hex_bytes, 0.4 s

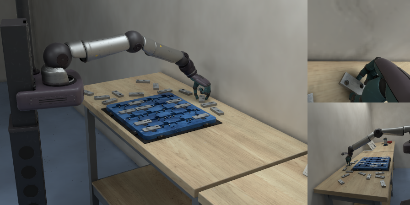R 254 797 2103, 0 100 0, 99 0 -14, 20, tips 15 22 124, 15 70 126, 7 43 74, -10 40 66, -21 39 60. Base. Camera 810, 0 37 93, 100 0 0

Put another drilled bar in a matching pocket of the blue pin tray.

7FD7FD80B800800800FE881D94679083C6B777C8018007E58018007EE8038057E1800800800
